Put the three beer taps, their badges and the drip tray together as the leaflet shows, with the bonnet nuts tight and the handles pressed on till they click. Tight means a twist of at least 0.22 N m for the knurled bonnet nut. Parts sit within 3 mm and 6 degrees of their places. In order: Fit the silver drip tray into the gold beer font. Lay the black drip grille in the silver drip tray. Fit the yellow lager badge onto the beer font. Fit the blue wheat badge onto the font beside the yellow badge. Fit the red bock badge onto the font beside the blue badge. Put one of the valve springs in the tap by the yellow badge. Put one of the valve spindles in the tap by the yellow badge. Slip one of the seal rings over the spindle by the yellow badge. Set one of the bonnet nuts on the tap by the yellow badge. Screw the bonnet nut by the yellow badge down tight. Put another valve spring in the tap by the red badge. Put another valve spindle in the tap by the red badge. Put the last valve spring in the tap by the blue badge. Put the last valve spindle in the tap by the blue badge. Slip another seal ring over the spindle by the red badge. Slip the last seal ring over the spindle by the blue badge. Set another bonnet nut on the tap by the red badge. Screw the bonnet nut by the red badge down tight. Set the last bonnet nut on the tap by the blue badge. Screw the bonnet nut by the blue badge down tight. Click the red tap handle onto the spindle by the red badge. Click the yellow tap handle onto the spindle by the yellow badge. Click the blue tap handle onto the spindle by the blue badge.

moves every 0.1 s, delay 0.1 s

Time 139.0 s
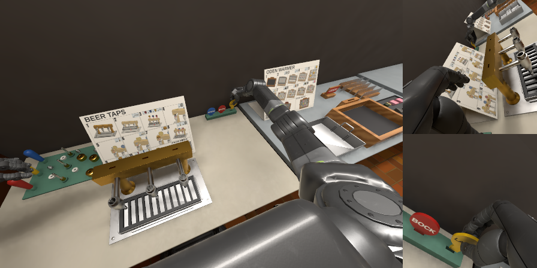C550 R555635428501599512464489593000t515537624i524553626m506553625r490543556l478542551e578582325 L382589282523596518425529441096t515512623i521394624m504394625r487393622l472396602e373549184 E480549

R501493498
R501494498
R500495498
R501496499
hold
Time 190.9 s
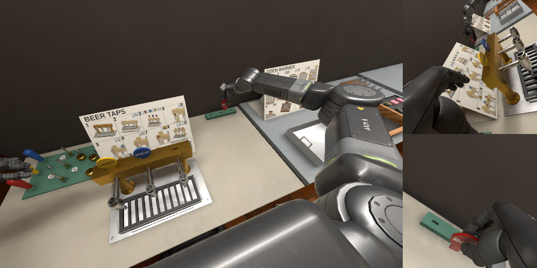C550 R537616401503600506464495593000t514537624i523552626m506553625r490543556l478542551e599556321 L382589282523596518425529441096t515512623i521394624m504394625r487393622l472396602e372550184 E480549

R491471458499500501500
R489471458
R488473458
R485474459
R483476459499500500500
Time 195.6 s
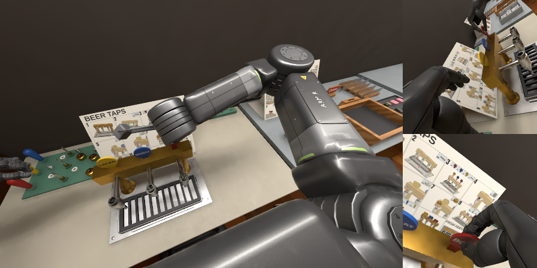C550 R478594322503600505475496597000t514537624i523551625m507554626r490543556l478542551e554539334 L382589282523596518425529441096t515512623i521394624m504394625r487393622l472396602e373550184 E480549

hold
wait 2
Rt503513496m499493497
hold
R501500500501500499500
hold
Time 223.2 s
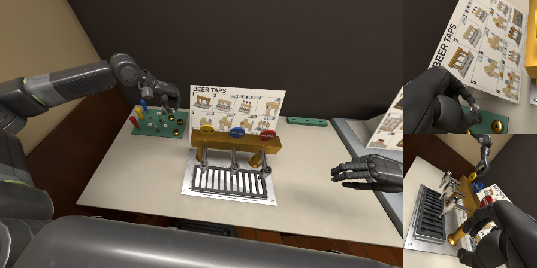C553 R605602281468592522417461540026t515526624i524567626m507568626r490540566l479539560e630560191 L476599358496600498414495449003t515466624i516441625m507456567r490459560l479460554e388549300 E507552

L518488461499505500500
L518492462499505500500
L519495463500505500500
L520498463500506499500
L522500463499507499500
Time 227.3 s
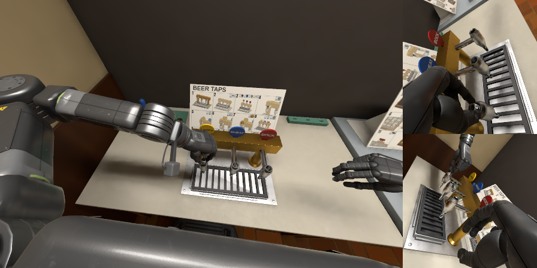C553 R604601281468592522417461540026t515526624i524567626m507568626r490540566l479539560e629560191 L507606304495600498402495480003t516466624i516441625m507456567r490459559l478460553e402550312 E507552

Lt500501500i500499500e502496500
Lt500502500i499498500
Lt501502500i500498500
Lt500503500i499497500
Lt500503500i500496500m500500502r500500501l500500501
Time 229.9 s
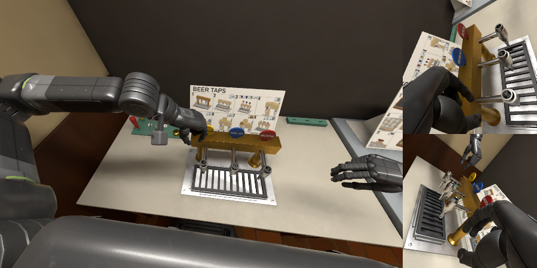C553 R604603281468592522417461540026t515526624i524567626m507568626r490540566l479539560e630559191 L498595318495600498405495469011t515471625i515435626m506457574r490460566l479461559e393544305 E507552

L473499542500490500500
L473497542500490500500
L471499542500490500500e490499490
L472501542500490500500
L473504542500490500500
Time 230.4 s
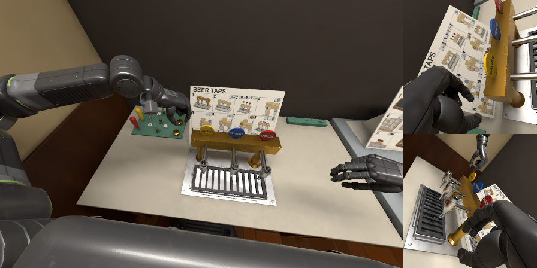C553 R605603281468592522417461540026t515526624i524567626m507568626r490540566l479539560e630559191 L485593339496600497411495454011t515471625i515435626m506457574r490460566l479461559e387545299 E507552

L475508541500490500500
L475512540500490500500
L474516541501490500500
L474519541501490501500
L475520541501490501500e505506506
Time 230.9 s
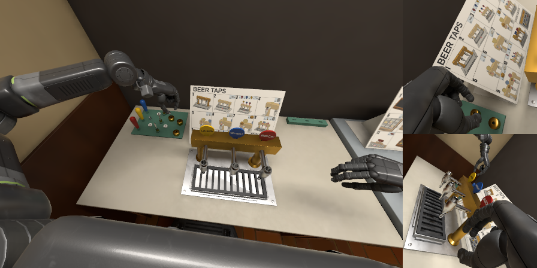C553 R605602281468592522417461540026t515526624i524567626m507568626r490540566l479539560e630559191 L472598360497600496421495440011t515471625i515435626m506457574r490460566l479461559e386547298 E507552

L476520541500490500500
L477519541500491500500
L477519542500491500500
L477520541501491500500
L477519542501490500500e514506512
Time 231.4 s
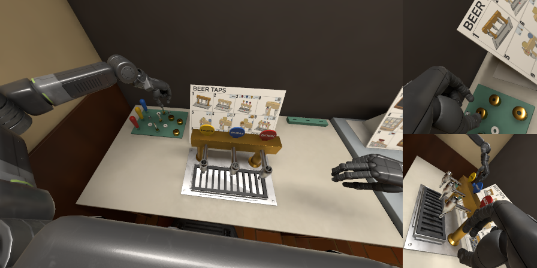C553 R605602281468592522417461540026t515526624i524567626m507568626r490540566l479539560e630559191 L460607380497600495431494428011t515471625i515435626m506457574r490460566l479461559e390550302 E507552

L478519541501490500500
L479519541501490500500
L480524538500490500500
L483525534501491500500
L486528528501493501500
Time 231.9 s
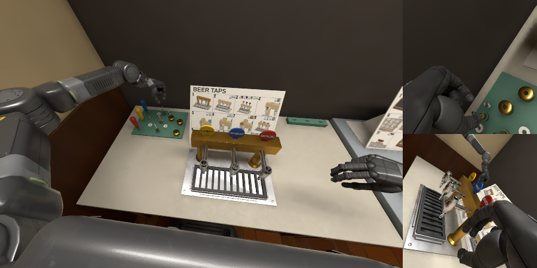C553 R605603281468592522417461540026t515526624i524567626m507568626r490540566l479539560e630559191 L449618400498600495444495417011t515471625i515435626m506457574r490460566l479461559e399556309 E507552

L489529522501495501500
L493526514501496500500
L496519509
L498510504
hold
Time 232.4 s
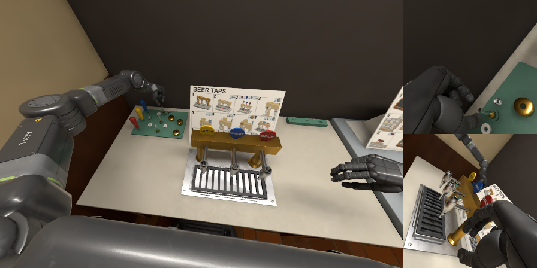C553 R605602281468592522417461540026t515526624i524567626m507568626r490540566l479539560e630559191 L444631410498600495452495413011t515471625i515435626m506457574r490460566l479461559e408564313 E507552

L499500500
hold
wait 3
L499499499
hold
L499499499
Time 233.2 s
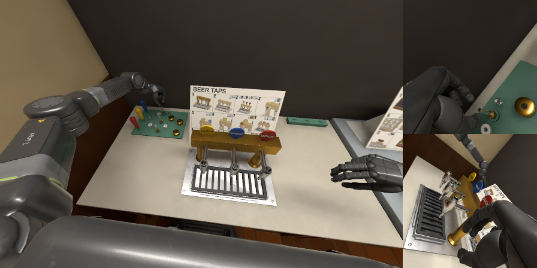C553 R605602281468592522417461540026t515526624i524567626m507568626r490540566l479539560e630559191 L443632411498600496452495413011t515471625i515435626m506457574r490460566l479461559e408564313 E507552

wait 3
L500501500
L499503499
L499505499
L499505500
L500506500
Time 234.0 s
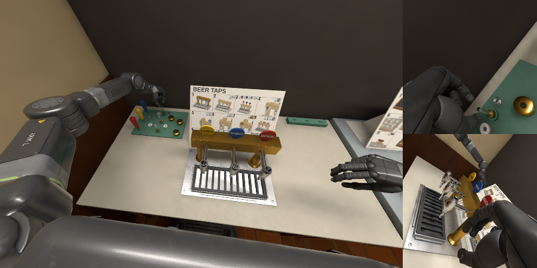C553 R605602281468592522417461540026t515526624i524567626m507568626r490540566l479539560e630559191 L443633410498600496452495413011t515471625i515435626m506457574r490460566l479461559e408565313 E507552

L499506500
L499506500
L499505500
L500505500
L499506500
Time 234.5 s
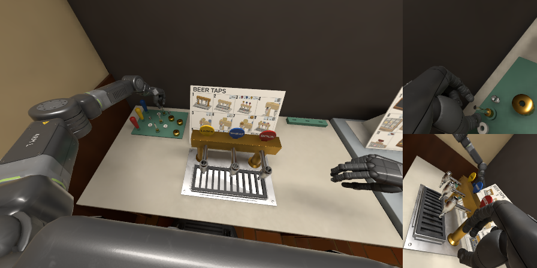C553 R605602281468592522417461540026t515526624i524567626m507568626r490540566l479539560e630559191 L443636410498600496452495413011t515471625i515435626m506457574r490460566l479461559e409567313 E507552

L499506500e504499501
L499505500
L500502500
L499502499
hold
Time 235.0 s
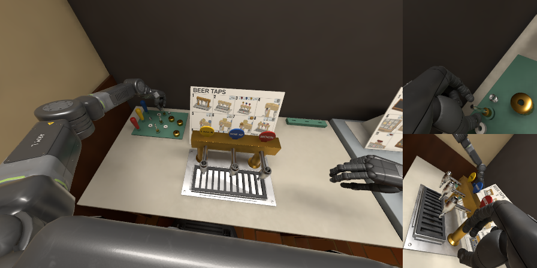C553 R605603281468592522417461540026t515526624i524567626m507568626r490540566l479539560e630560191 L443639411498600496452495413011t515471625i515435626m506457574r490460566l479461559e410568314 E507552

hold
hold
Lt500495500i500505500
hold
Lt500495500i500506500
Lt500495500i500506500
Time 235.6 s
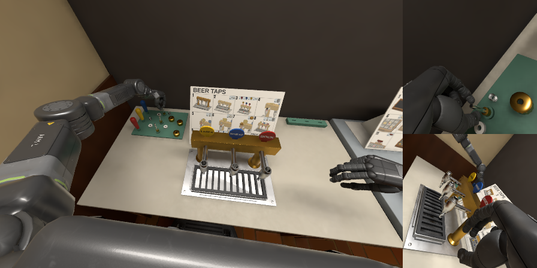C553 R605603281468592522417461540026t515526624i524567626m507568626r490540566l479539560e630560191 L443639410498600496452495413005t515467625i516439626m506457574r490460566l479461559e410568314 E507552

Lt500495500i501506500
Lt500495500i501506500
Lt500499499i500503499
Lt501495498i501506498m500500499r500500499
Lt501492497i501508497m500500497r500500497l500500497
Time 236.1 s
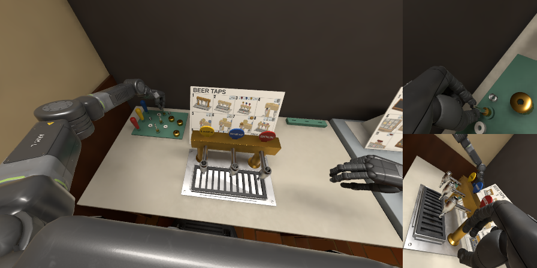C553 R605603281468592522417461540026t515526624i524567626m507568626r490540566l479539560e630560191 L443639411498600496452495413000t515464625i516444626m506457574r490460566l479461559e410568314 E507552

Ll501500497
Lm500500497r500500497
Lm500500497r500500497l501499498
Lm500500497l500500498
Lm500500497r500500497l500500498
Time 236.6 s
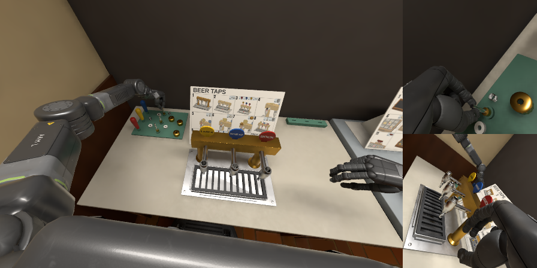C553 R605603281468592522417461540026t515526624i524567626m507568626r490540566l479539560e630560191 L443640410498600496452495413000t515463624i516445626m506457569r490460561l479460555e410568314 E507552

Lm500500497r500499497l500500498
hold
Lm500499498l500499499
hold
Lm500499498r500499499l500499499
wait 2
L500498500
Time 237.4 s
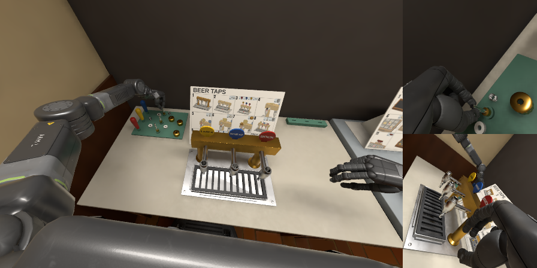C553 R605603281468592522417461540026t515526624i524567626m507568626r490540566l479539560e630560191 L443640410498600496452495413000t515463624i516445626m506455564r490458558l478459552e410568314 E507552

L500496499
L500493499
L499492500
L499491500
L499491500
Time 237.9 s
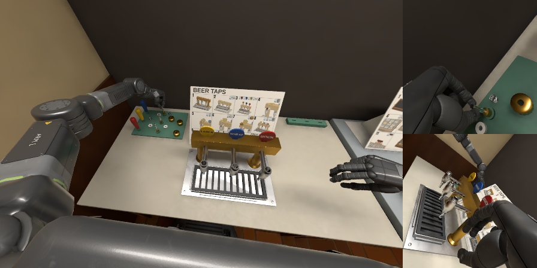C553 R605603281468592522417461540026t515526624i524567626m507568626r490540566l479539560e630560191 L443638410498600496452495413000t515463624i516445626m506455564r490458557l478459552e409567314 E507552

L500490500
L500491500
L500491500
L499492500
L499494500
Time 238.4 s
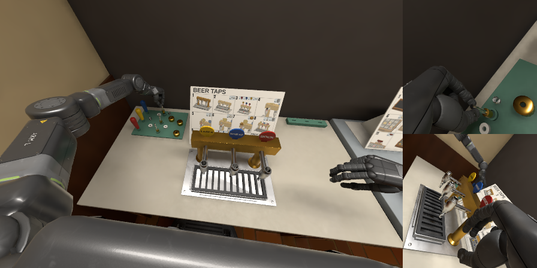C553 R605603281468592522417461540026t515526624i524567626m507568626r490540566l479539560e630560191 L443634410498600496452495413000t515463624i516445626m506455564r490458557l478459552e408565314 E507552

L499496500
hold
hold
hold
L501492498
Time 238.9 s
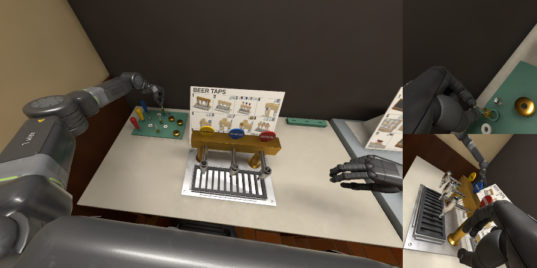C553 R605603281468592522417461540026t515526624i524567626m507568626r490540566l479539560e630560191 L443632411498600496452495413000t515463624i516445626m506455564r490458557l478459552e408564314 E507552

L504484496500502500500
L508475494500503500500
L511470491500504500500
L513467487500505500500
L514467484500506500500
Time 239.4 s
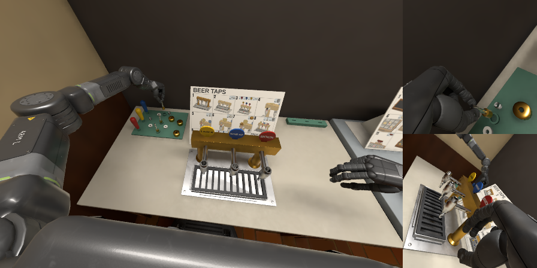C553 R605603281468592522417461540026t515526624i524567626m507568626r490540566l479539560e630560191 L447624408498600496449495414000t515463624i516445626m506455564r490458557l478459552e405560313 E507552

L518471479499508500500e488483494
L519475475499508500500
L519478469499509500500
L519477467500508499500
L520479463500509500500
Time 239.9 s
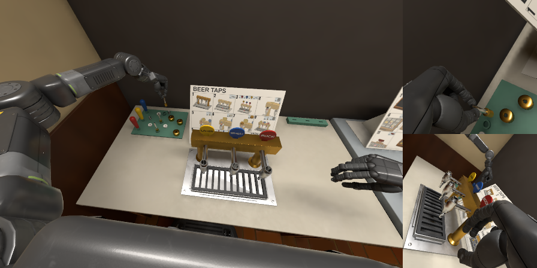C553 R605602281468592522417461540026t515526624i524567626m507568626r490540566l479539560e630559191 L455610399497600496440495420000t515463624i516445626m506455564r490458557l478459552e398552309 E507552

L521480463500509500500
L520482463499509500500
L519482464499508499500e491490492
L517482464499508499500
L516482464499508500500
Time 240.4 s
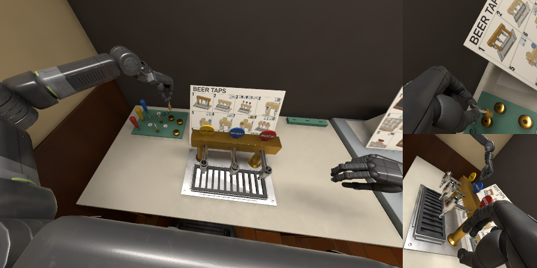C553 R605602281468592522417461540026t515526624i524567626m507568626r490540566l479539560e630559191 L466599379497600497428495431000t515463624i516445626m506455564r490458557l478459552e392547303 E507552

L516480464499508500500
L516481463499508500500
L516482462499509500500
L516485461499509500500
L518486461500508499500e497490495
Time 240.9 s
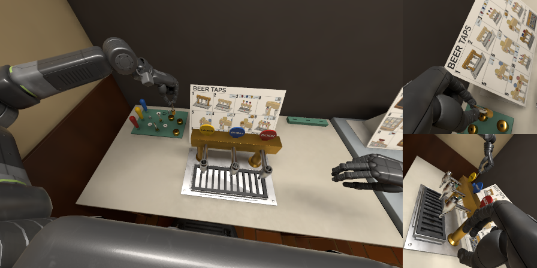C553 R605602281468592522417461540026t515526624i524567626m507568626r490540566l479539560e630559191 L475590360496600497419495442000t515463624i516445626m506455564r490458557l478459552e388543300 E507552

L518488462500508500500
L517491463499508500500
L518494463499509500500
L520496464499509500500
L523498465500509500500
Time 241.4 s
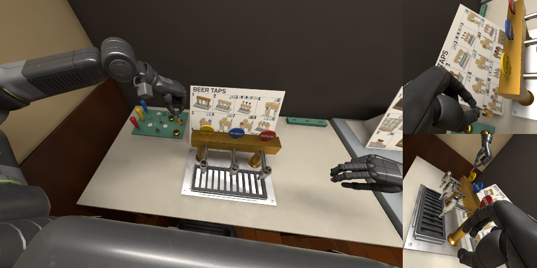C553 R605603281468592522417461540026t515526624i524567626m507568626r490540566l479539560e630559191 L484586341496600497412495454000t515463624i516445626m506455564r490458557l478459552e387541299 E507552

L524498465500509499500
L525498465499509499500
L523499465499509500500
L522500464499509500500e516491512
L523502461500508500500
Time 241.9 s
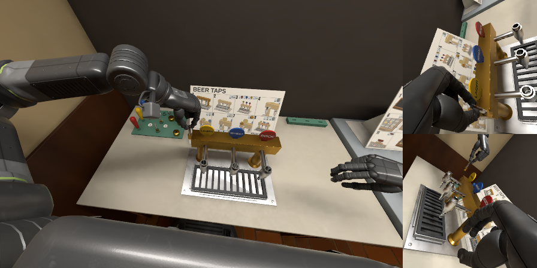C553 R605603281468592522417461540026t515526624i524567626m507568626r490540566l479539560e630559191 L496585323495600498405495468000t515463624i516445626m506455564r490458557l478459552e393539303 E507552

L522504461500507500500
L518509467500507499500
L513512477499505499500
L506515488
L502514495
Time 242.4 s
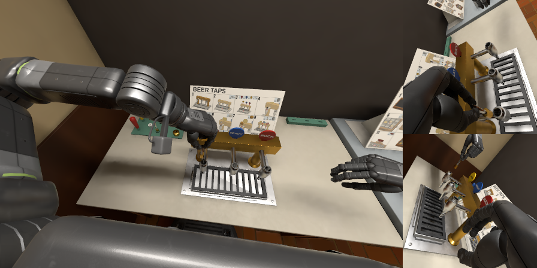C553 R604602281468592522417461540026t515526624i524567626m507568626r490540566l479539560e630559192 L507588305495600499402495479000t515463624i516445626m506455564r490458557l478459552e401537310 E507552

L499509500
L499504501500501500500
hold
hold
hold
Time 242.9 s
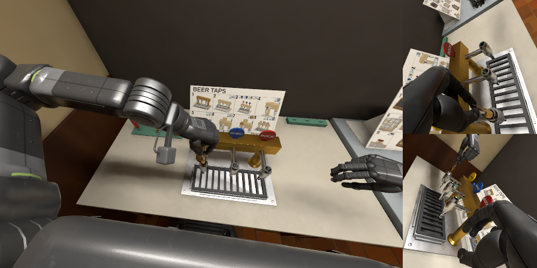C553 R605602281468592522417461540026t515526624i524567626m507568626r490540566l479539560e630559191 L507592304495600498402495481000t515463624i516445626m506455564r490458557l478459552e402539311 E507552

hold
hold
L499499502
hold
hold
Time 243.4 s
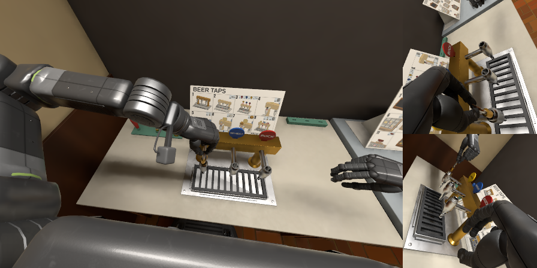C553 R605602281468592522417461540026t515526624i524567626m507568626r490540566l479539560e630559191 L507592304495600498402495481000t515463624i516445626m506455564r490458557l478459552e402539311 E507552

hold
L498500501500500499500
L498501501500500498500
L498502500
L498502500499500498500
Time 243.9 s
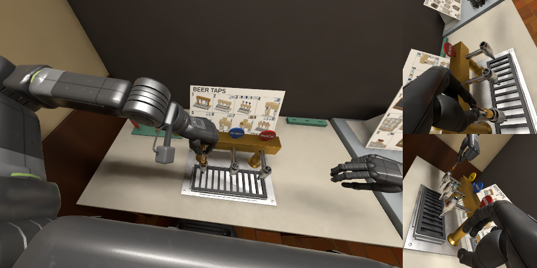C553 R604602281468592522417461540026t515526624i524567626m507568626r490540566l479539560e630559191 L507592304496600498402496481000t515463624i516445626m506455564r490458557l478459552e402540310 E507552

L498502501499500498500
L498502501500500497500
L498501501500500498500
hold
hold
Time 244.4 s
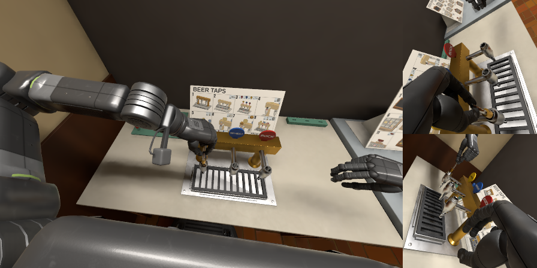C553 R605602281468592522417461540026t515526624i524567626m507568626r490540566l479539560e630559191 L507593304500600498402499481000t515463624i516445626m506455564r490458557l478459552e399542309 E507552

hold
L500500501
L499501501
L499502500
L499502500
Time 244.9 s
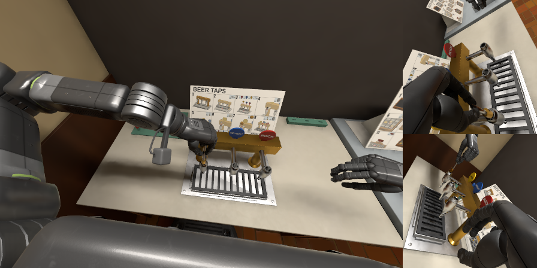C553 R605602281468592522417461540026t515526624i524567626m507568626r490540566l479539560e630559191 L507594304500600498402499481000t515463624i516445626m506455564r490458557l478459552e400542309 E507552

L499503500
L499504500
L499504500
L499504501
L500504501
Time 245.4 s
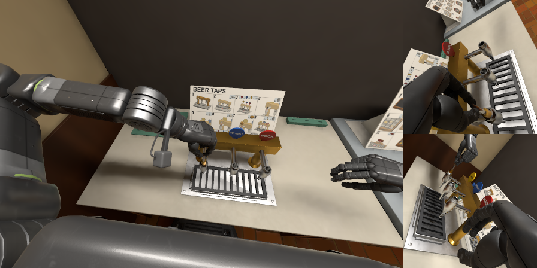C553 R605602281468592522417461540026t515526624i524567626m507568626r490540566l479539560e630559191 L507596304500600498402499481000t515463624i516445626m506455564r490458557l478459552e400543310 E507552

L500504501
L499504501
L499504501
L499504501t502493498i502508497
L499504501
